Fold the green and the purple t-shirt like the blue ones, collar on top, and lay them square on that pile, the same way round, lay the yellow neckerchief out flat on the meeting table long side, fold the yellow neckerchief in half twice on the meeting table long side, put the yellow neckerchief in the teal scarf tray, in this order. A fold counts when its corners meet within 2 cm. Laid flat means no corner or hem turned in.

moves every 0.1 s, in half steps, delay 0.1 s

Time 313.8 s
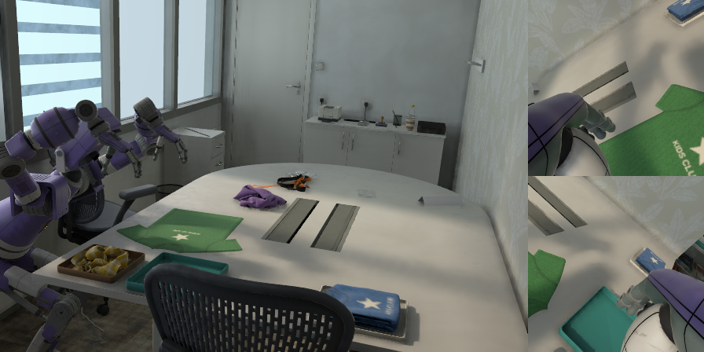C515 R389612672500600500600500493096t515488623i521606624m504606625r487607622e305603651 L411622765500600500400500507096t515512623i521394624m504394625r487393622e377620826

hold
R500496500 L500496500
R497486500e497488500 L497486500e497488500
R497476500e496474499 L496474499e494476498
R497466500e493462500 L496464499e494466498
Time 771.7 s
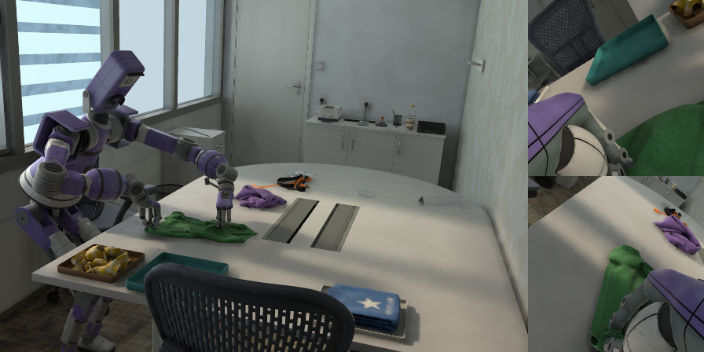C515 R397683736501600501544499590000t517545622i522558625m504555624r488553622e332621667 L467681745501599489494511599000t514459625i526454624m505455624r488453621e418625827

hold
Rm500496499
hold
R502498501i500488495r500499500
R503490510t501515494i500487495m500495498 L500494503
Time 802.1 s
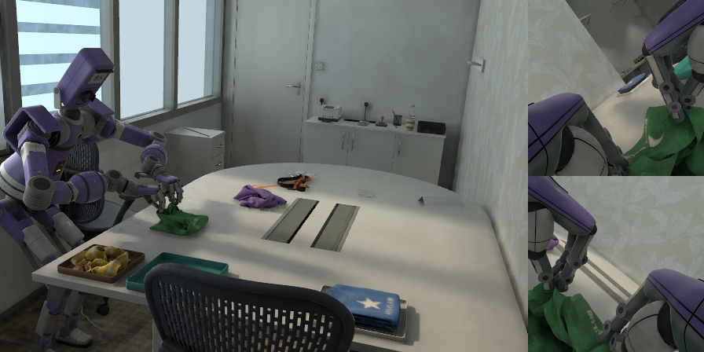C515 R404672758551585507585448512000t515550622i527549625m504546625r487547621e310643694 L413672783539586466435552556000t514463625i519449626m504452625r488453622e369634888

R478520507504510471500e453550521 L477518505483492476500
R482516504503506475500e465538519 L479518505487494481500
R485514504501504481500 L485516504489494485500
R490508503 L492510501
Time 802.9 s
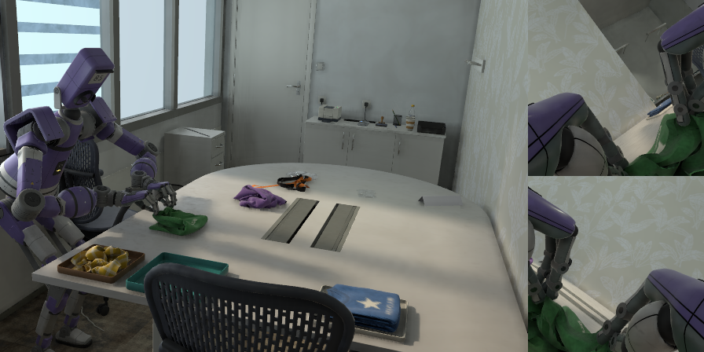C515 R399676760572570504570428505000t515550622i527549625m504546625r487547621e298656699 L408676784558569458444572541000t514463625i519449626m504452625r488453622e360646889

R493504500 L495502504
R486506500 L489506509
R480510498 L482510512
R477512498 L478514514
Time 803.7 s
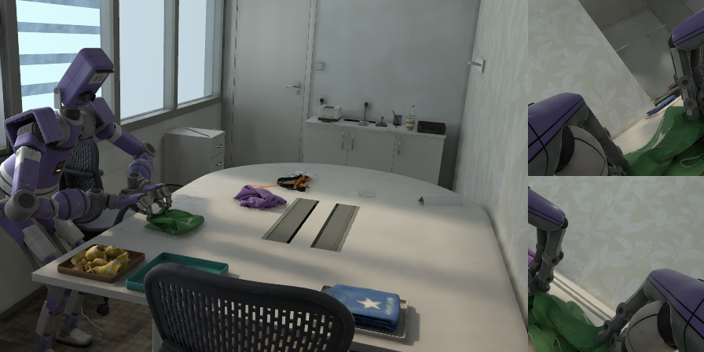C515 R392679759572570504570428505000t515550622i527549625m504546625r487547621e292657698 L402680788558569457444572541000t514463625i519449626m504451625r488453622e356648893

R490506500 L492506504
hold
hold
hold
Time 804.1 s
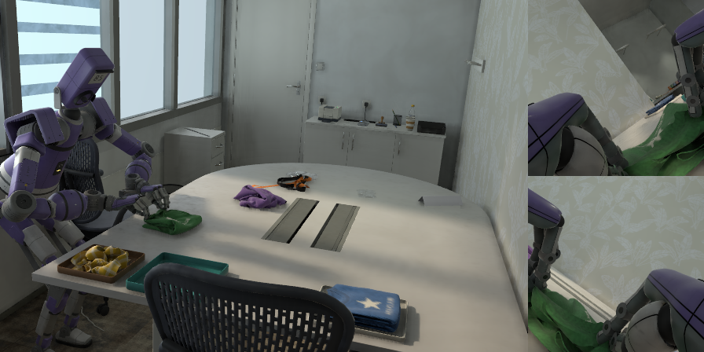C515 R390681760572570504570428505000t515550622i527549625m504546625r487547621e290657698 L400681789558569457444572541000t514463625i519449626m504451625r488453622e354648894

hold
Rt503511495i493490496m500496498r500502501 L500500500502500501500t504476490i500514494m500504497r500498500
Rt501497499i494499499m500507500r500510501 L500498500t502490495i502502498m500494499r500492500
R498498499t501481503i496513501m499517501r499517501 L499498502t502507499i503487501m500483501r499482500
R496498499500500503500t502475503i498515500m500516501r500517500 L498498503500500503500t501513500i502483501m501483501r500481500
R493498500499500504500t502470504i497519499m500512501r501511499 L495496504502500504500t501516501i500484499m500486500
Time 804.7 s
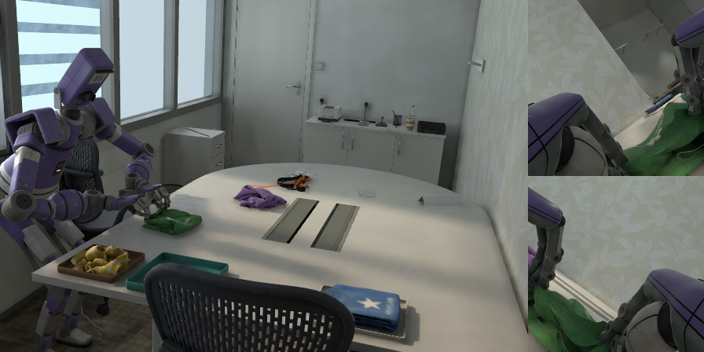C515 R390681760572570504570428505000t513550620i524554627m503551623r487556622e290657698 L400681789558570458444571542002t515461623i521445626m504444625r487444622e354648894

R493496500499500504500t501484501i498511498m501509500r501507499 L493496503502500504500t500508501i500493499m500494500
R490496500500500507500t500496500i499504499 L491496506504500505500i500499499m500498500
R486494500499500509500t500502500i500499500 L488494506505500506500
R484490498498498513500 L487490508509502511500
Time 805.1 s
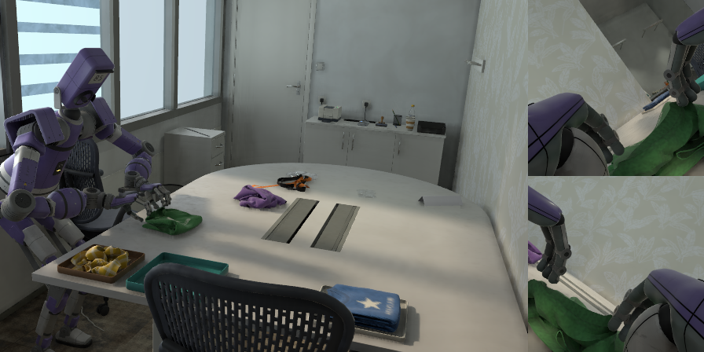C515 R388680760569573504572431505031t515523624i521570625m504567625r488569621e290656697 L398680790555573459441569543030t515475625i521430625m504431625r488431622e354646895

R484486498499496519500e515468476 L486486510513502516500
R481484499499492526500i500499500 L484484513515502520500
R481482499498492528500 L482482514515504523500
R482478497496492529500 L485478514518506523500e523454509
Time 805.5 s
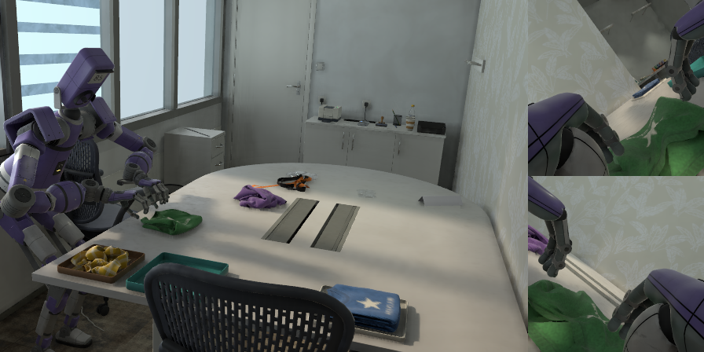C515 R384678759558582506581442508029t515525624i521569625m504569625r488569621e292649692 L395678793546582465435558549029t515475625i521431625m504431625r488431622e357641897

R485474497496492529500 L489476512518504523500e528454502
R488472496495490528500 L491474509518504523500
R492472497495490528500 L493470507517504522500
R495474497495494524500 L495472507513504519500
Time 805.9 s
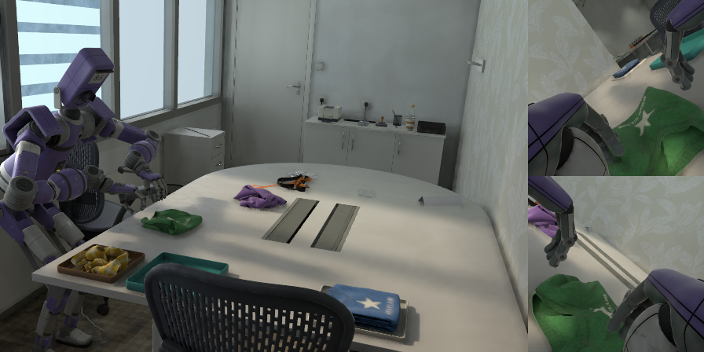C515 R379673759539592506591461515029t515525624i521568625m504569625r488569621e298640688 L391673796530592476428539558029t515475625i521431625m504431625r488431622e362632898

R497478498497496518500 L498480506511504515500
R498486499500496510500 L499488502
R500494500499498504500
hold
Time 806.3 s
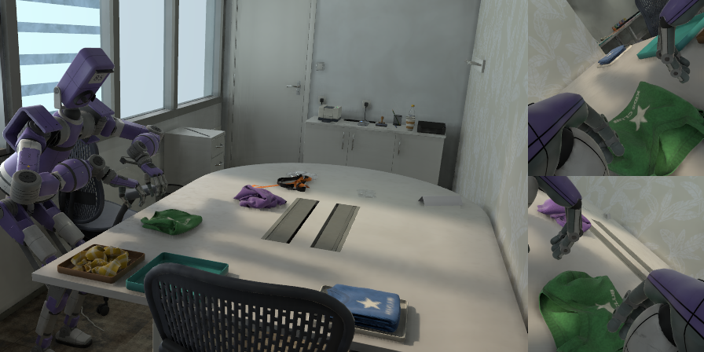C515 R378668758526597505594474520029t515525624i521568625m504569625r488569621e303635686 L390668797520597483426526563029t515475625i521431625m504431625r488431622e365626897

hold
R504510505502506501500r500499500 L506510495502504501500
R508518513500514503500t500505499i500497499m500499499 L515520486503512502500
R515528520498520506500t500501500i500499500m500499500 L523530482504518505500
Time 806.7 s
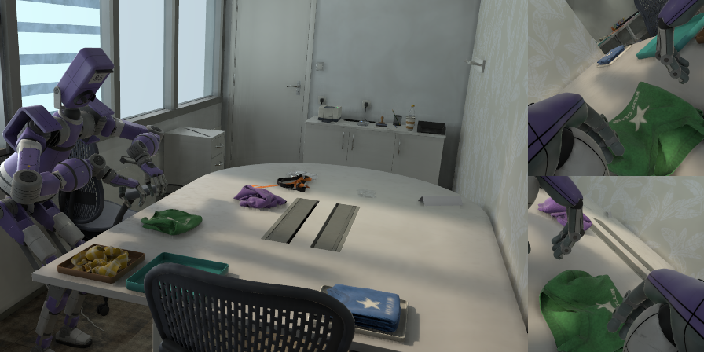C515 R378669759525597505595475518029t515525624i521568625m504569625r488569621e304635687 L391669797519597483427526564029t515475625i521431625m504431625r488431622e365627897

R518536523498522506500 L524536480505520506500
R517542522500522507500e537538541 L522538479505520506500
R514542518500520507500i500501500e531530536 L517534483504516505500
R512536514499516504500t500499500e524526532 L511530488503512502500
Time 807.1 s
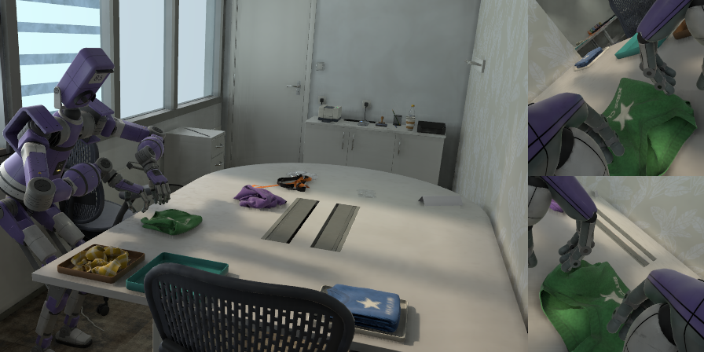C515 R382676763520598501598480503026t515527624i521567625m504568625r488569621e312644695 L395676792513598485436520574029t515475625i521431625m504431625r488431622e368627893

R509526511499510504500 L507522493502508501500
R505516506 L502512497502504501500
R502504501500502500500 L501504498
R500500500
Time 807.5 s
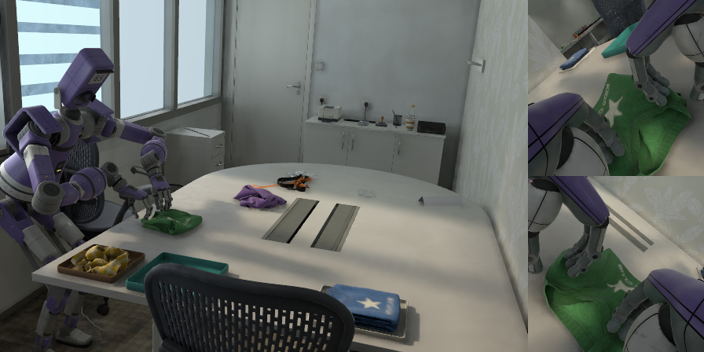C515 R384682765517599499598483495027t515526624i521568625m504568625r488569621e316648700 L397681791510598486441518579029t515475625i521431625m504431625r488431622e369628891

hold
hold
R500504500 L500504500
R500508500 L498510499
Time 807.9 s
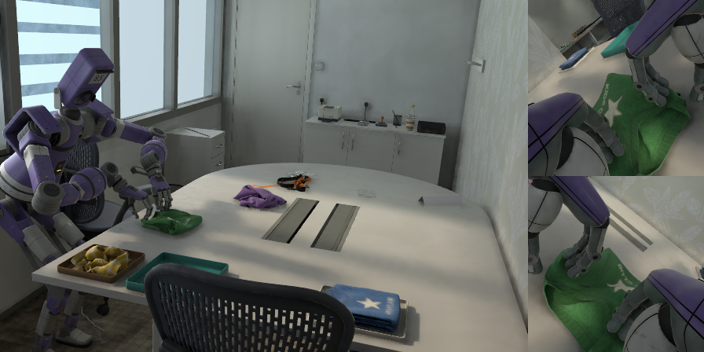C515 R384683765517599499598483494027t515526624i521568625m504568625r488569621e316648700 L397682791510598486441517579029t515475625i521431625m504431625r488431622e369628891

R500514500 L498516499
R502518501 L500520500e500502497
R500518503 L500520503
R500518503 L500520503
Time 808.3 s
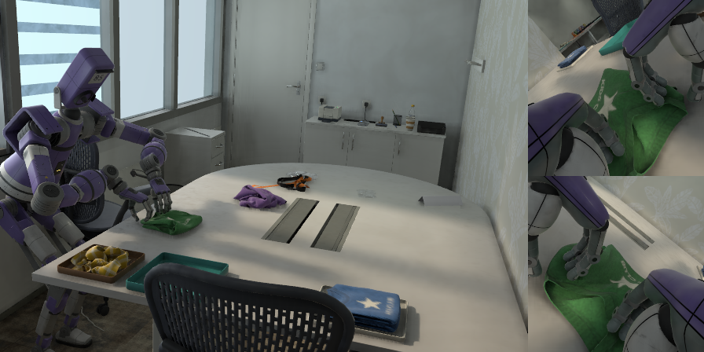C515 R384685765517599499598483494027t515526624i521568625m504568625r488569621e315649701 L397685790510599486441517579029t515475625i521431625m504431625r488431622e369629891

R502516501 L500518503
R503512500 L502514501
Lt500500499
hold
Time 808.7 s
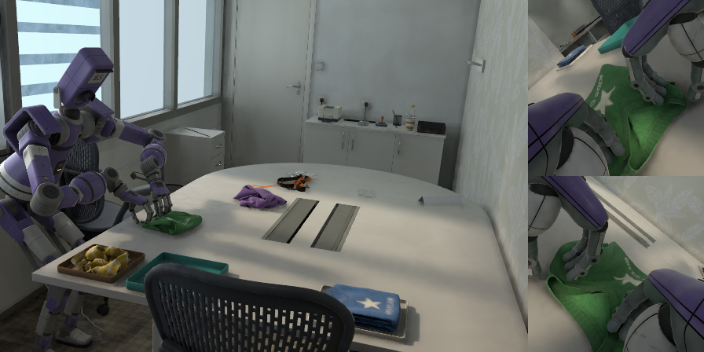C515 R384688766517598499598483494027t515526624i521568625m504568625r488568621e314650701 L397688791510598486441518579029t515475625i521431625m504431625r488431622e369630891

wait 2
Rt500501501i500498500m500498500r500498500 Lt500499501i500503500m500503500r500504500
Rt500503500i500496500m500495500r500496500 Lt500497501i500505500m500505500r500506500
Rt500504500i500496500 Li500505500m500505500r500506500
Rt500505500i500495500m500495500r500496500 Lt500495500i500505500m500505500r500506500
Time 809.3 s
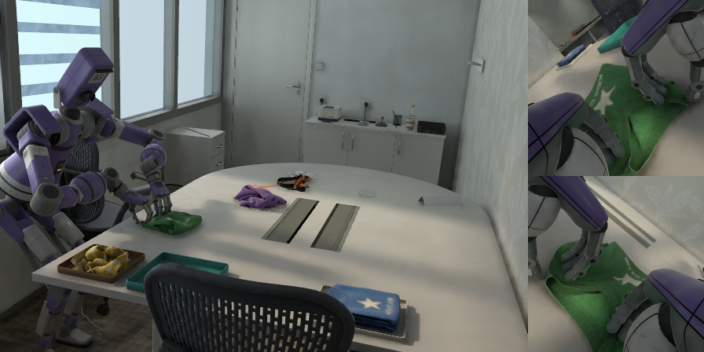C515 R384688766517599499598483495025t515526624i521566625m504566625r488567621e314650701 L397688791510599486441517579026t515475624i521434625m504434625r488435622e369630891

Ri500495500m500495500r500496500 Lt500494500i500505500m500505500r500506500
Rt500503500i500495500m500495500r500496500 Li500505500m500505500r500506500
Rt500504500i500495500m500495500r500496500 Lt500495500i500505500m500505500r500506500
Rt500504500i500495500m500495500r500496500 Lt500495500i500506500m500506500r500506499
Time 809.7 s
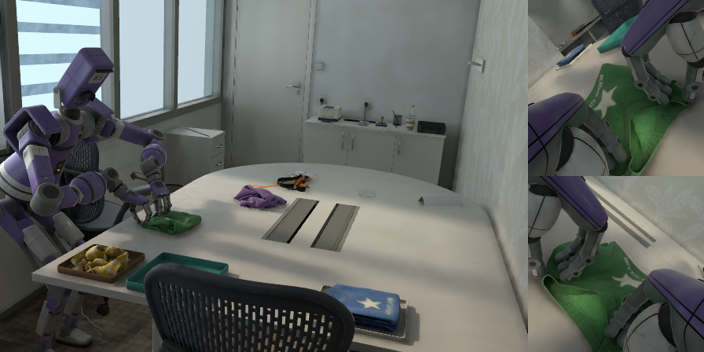C515 R384688766517598499598483495015t515531624i521561625m504560625r488562621e314650701 L397688791510599486441517579015t515469625i521439626m504439626r487442622e369630891

Rt500504500i500495500m500495500r500496500 Lt500495500i500506500m500506500r500506499
Rt500504500i500495500m500495500r500496500 Lt500495500i500506500m500506500r500506500
Rt500504500i500494500m500495500r500496500 Lt500494499i500507499m500506499r500505500
Rt500504500i500494499m500495500r500496500 Lt500494499i500507498m500506499
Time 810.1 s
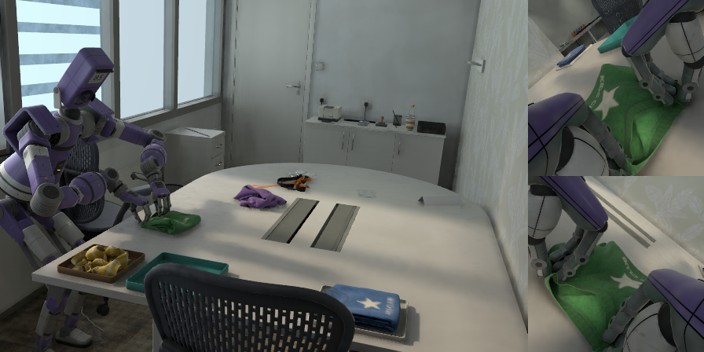C515 R384688766517598499598483494003t515536624i521554626m504554625r488557621e314650701 L397688791511598486441518579002t515463625i521446626m504446626r487450622e369631891

Rt500505500i500494498m500495500r500496500 Lt500494500m500506500
Rt500505500m500495500r500496500 Lt500495498m500502499
Rt500506500m500497500r500496500 Lt501485495i499510497m501504498
Rt500507500r500495500 Lt502476490i498515494m501507496
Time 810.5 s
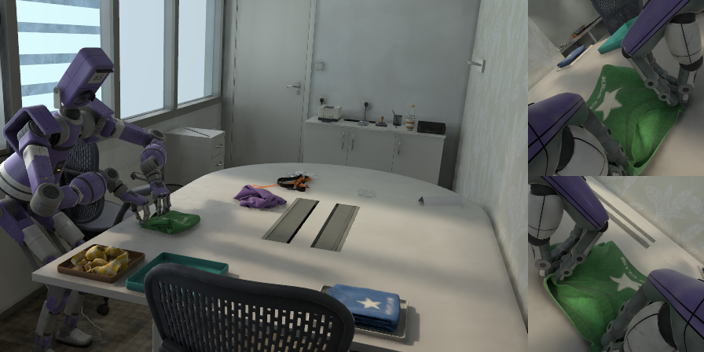C515 R384688766518598499598482494000t515539625i522549625m504548626r488552621e314650701 L397688791511598486441518579000t515462626i521449626m504450626r487453621e369631891

Rt500508499 Lt503474489i498516493m501508496
Rt501511496i499496499m500497499
Rt502521492i498489496m501494497
Rt503526489i497484493m501493496
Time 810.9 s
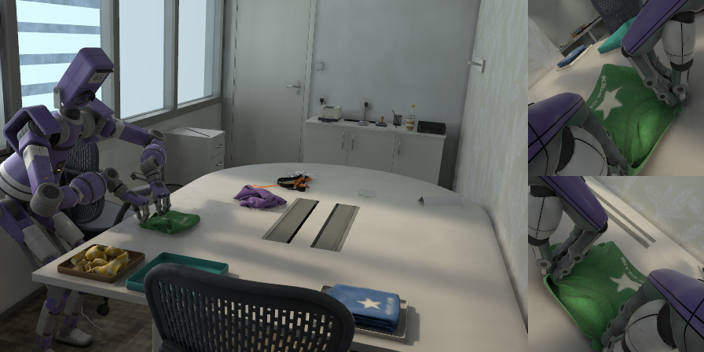C515 R384688766518598499598482495000t515543626i522551626m504547626r488547621e314650701 L397688791511598486441518579000t513460624i518450625m504450625r487453621e369631891

R498498499501500498500 L500498503498500499500
R498488499499500494500t503523490 L500488503497500498500
R500476497499500492500i494490495 L501476498493500495500
R500466497500500490500 L502468497490500493500
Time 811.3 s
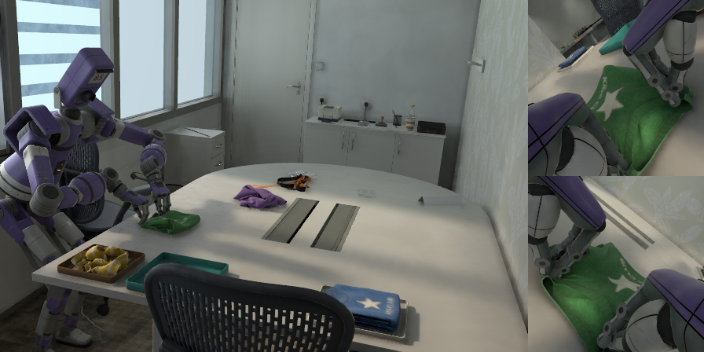C515 R384688766519598499598481495000t515551623i526546624m504545625r488546621e314650701 L397688791511598485441519579000t513460624i518450625m505451625r487453621e368630891

R502462497499500487500 L504464498490498493500
R503462495499500487500e504488491 L504464501492498494500
R505468496500500490500i495489495 L506468499492498494500
R504474498t500493502i496502501m500503501r500503500 L507474497493498495500
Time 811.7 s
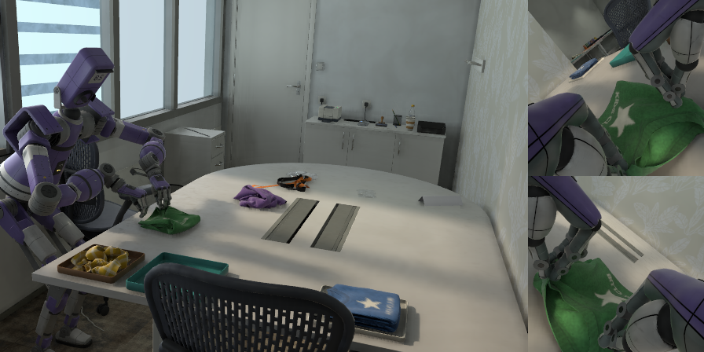C515 R385679765528596498596472495000t515551623i525547624m504546625r488546621e313649699 L398680790516596478442527577000t513460624i518450625m505451625r487453621e367629894

R504486498500500497500t500492502i495504501m500505501r500504500 L504486498
Rr500504500 L503494500
R500500500
Rm500503501
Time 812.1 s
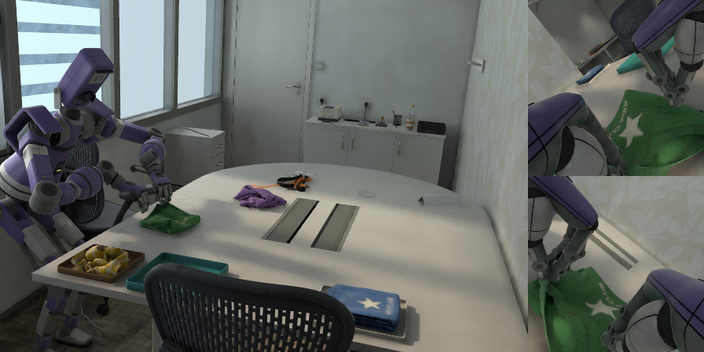C515 R386676764531595498595469495000t514549623i522551626m504547624r488550621e314648699 L399676790518595476442530575000t513460624i518450625m505451625r487453621e366629895

hold
R500500500
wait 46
R499502502500502500500
R497504505500504503500t501488502i500505500m500509501r499506501
R494506508501508506500t501480502i500513501m500513501r500513501
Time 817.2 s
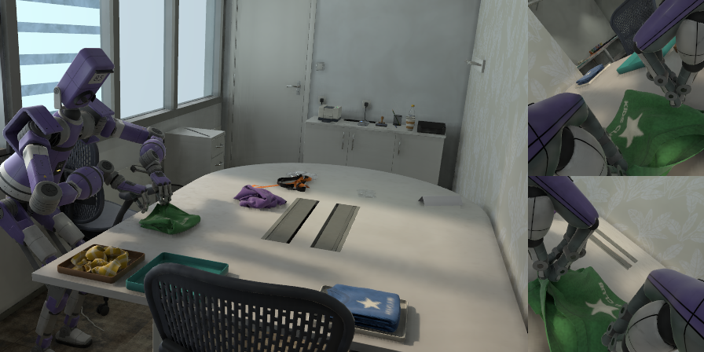C515 R385676765530595498595470494000t514549623i522551626m504548624r488551621e314648699 L399676790518595476442530575000t513460624i518450625m505451625r487453621e366629895

R494508508501508506500t501475502i500518501m500522503r500516500
R497510505499508504500i499514499m499518502r500512499
R497510505499508504500m500509500
R497510505500508503500
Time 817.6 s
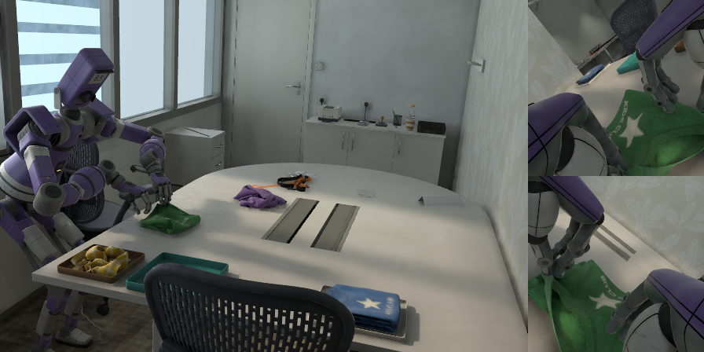C515 R384678766526596496596473488026t515526624i521567626m503567625r487568621e316650702 L399676790518595476442530575000t513460624i518450625m505451625r487453621e366629895

R497512505500506503500
R498512503
R498512503500504500500
R498512503500504500500
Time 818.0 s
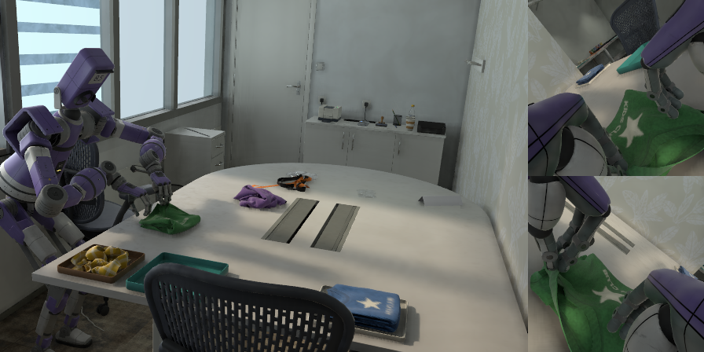C515 R384680767525597496595475484030t515524624i521569626m504569625r487569621e317652704 L399676790518595476442530575000t513460624i518450625m505451625r487453621e366629895

R498512503500504503500
R499510502
R500508500500502500500
R501506498
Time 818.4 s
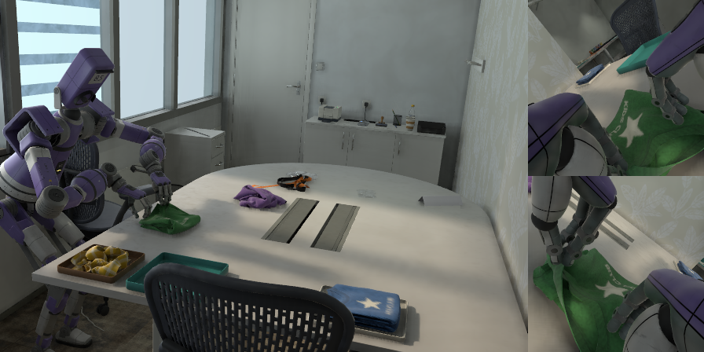C515 R383683767524597495595476482030t515524624i521569626m504569625r487569621e317654706 L399676790518595476442530575000t513460624i518450625m505451625r487453621e366629895

hold
hold
hold
R499510502
R499520502
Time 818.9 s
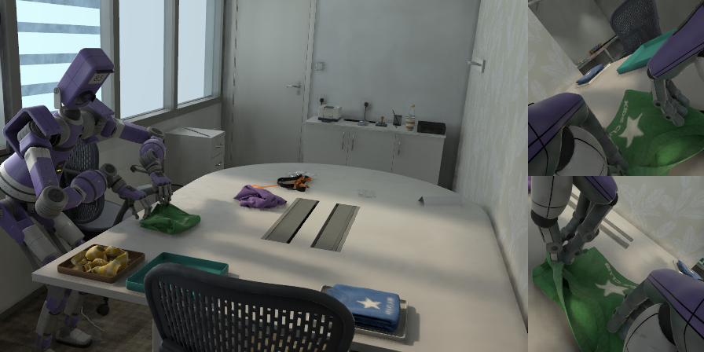C515 R383683767524597495595476481030t515524624i521569626m504569625r487569621e316654706 L399676790518595476442530575000t513460624i518450625m505451625r487453621e366629895

R500524500e494502498
R500524497e494500498
hold
R498510499
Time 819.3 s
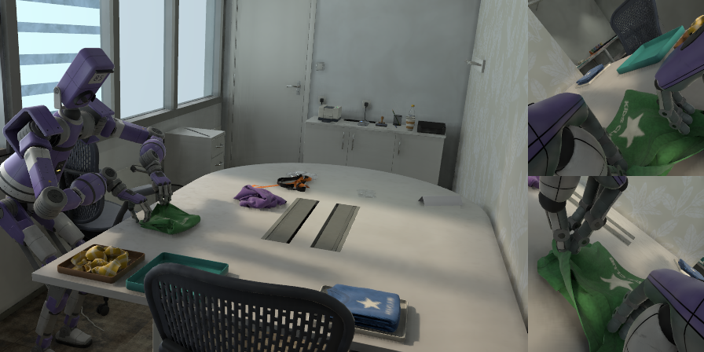C515 R383687767524597495595476481029t515525624i521569626m504569625r487569621e315655706 L399676790518595476442530575000t513460624i518450625m505451625r487453621e366629895

hold
hold
R501512498t500503501i500493500m500495500r500496500
R501514498
Rt500504500i500493499m500495500r500496500
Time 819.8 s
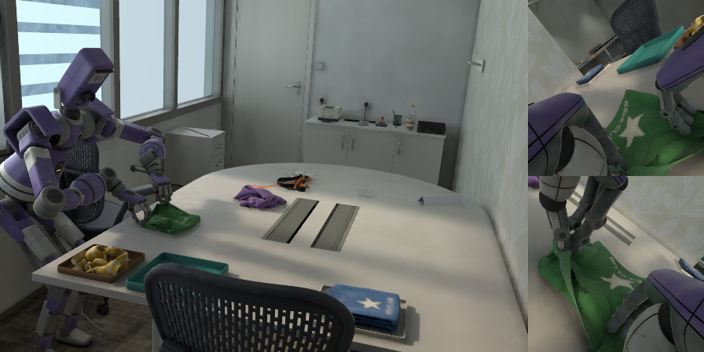C515 R383688767524597495595476481028t515526624i521568626m504569625r487569621e315655706 L399676790518595476442530575000t513460624i518450625m505451625r487453621e366629895

Rt500503500i500493499m500495500r500496500
Rt500503501i500494500m500495500r500496500
R501512498t500501501i500495500m500494500r500496500
Rt500502501i500495500m500494500r500496500
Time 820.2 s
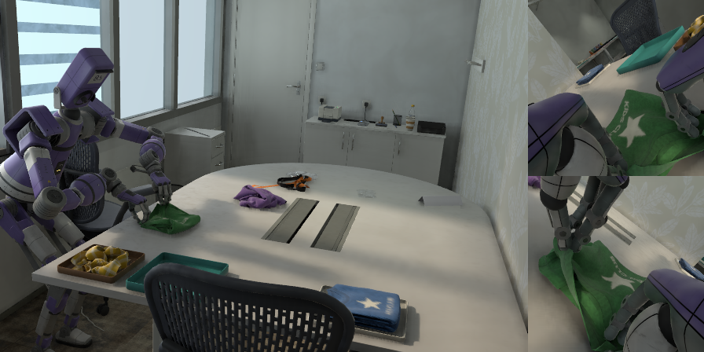C515 R383688767524597496595476481011t515534624i521558625m504562626r487563621e315655706 L399676790518595476442530575000t513460624i518450625m505451625r487453621e366629895

Rt500503501i500494500m500494500r500496500
Rt500503500i500494499m500494499r500496500
Rt500504500i500493498m500493499r500496500
Rt500505500m500494499r500496500
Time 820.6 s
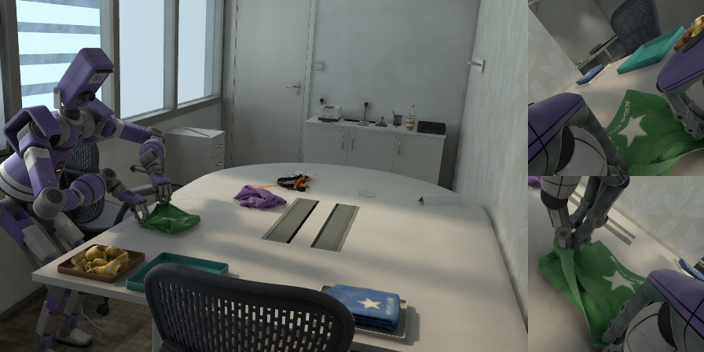C515 R383688767524597496595476481001t515538624i521552626m504555626r487558621e315655706 L399676790518595476442530575000t513460624i518450625m505451625r487453621e366629895

Rt500499500i499498500m500494500r500495500
Rt500503499i499497499m501498499r500494500
R502508497t501513496i499491497m501496498r500493500
R501498498500498500500t502521492i499487495m501494496
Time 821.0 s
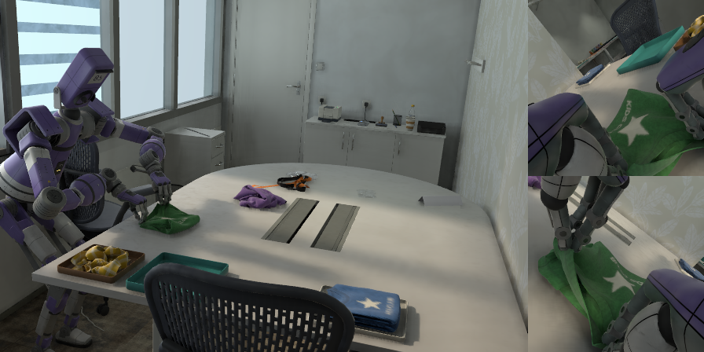C515 R383688767524597496595475481000t515538625i521551626m504551626r487552621e315655706 L399676790518595476442530575000t513460624i518450625m505451625r487453621e366629895

R504486498498496499500t503526489i498485493m501493496
R505468496500494497500t503521491m500494497 L500500500
R505460496499494494500i497489495
R506460492499492492500
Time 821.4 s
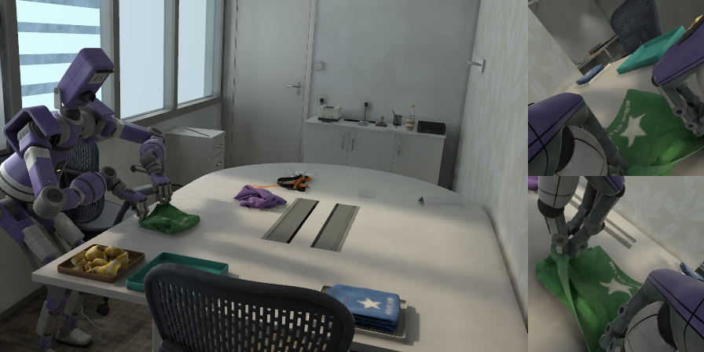C515 R384685767525597496595475484000t514546623i523547624m504550625r487547621e315654705 L399676790518595476442530575000t513460624i518450625m505451625r487453621e366629895

R506466492500490493500e501476478
R505472493499490494500m502493497
R503480495
Rt501500500i496501500m501499499r500504500
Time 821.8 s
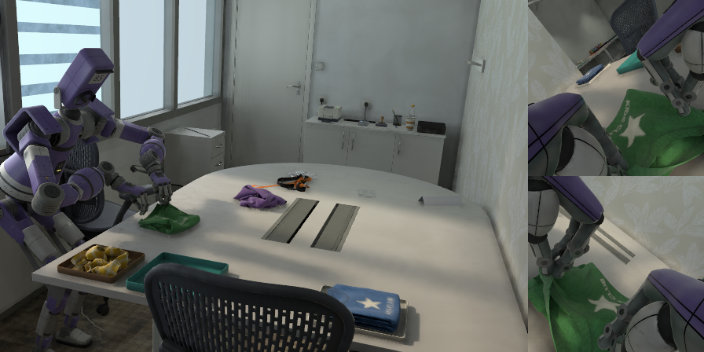C515 R385677765530595497595470491000t514549622i525545624m503550625r487547621e315649701 L399676790518595476442530575000t513460624i518450625m505451625r487453621e366629895

Rt501501500m500498499
Rt501502499i496499499
Rt503512495i497491496m500494497
hold
